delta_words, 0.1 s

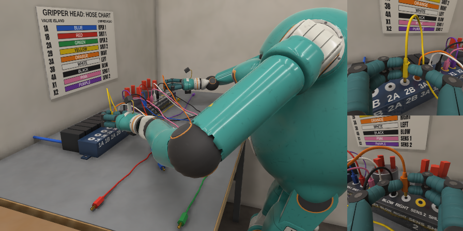R -49 283 1293, -100 4 -2, -2 -6 100, 7, tips 0 -12 130, 12 12 131, -12 12 131. L -215 287 864, -70 3 71, 71 2 70, 7, tips 0 13 130, 12 -11 131, -12 -11 131. Base. Camera 391, 0 32 95, 100 1 0

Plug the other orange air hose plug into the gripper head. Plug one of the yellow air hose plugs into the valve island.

R left 15 down 9 tipaway 0 close 7t500517488i500485492m500486492 L left 11 down 7 away 10 tipaway 0 close 7t500486490i500512492m500511493 B500500500
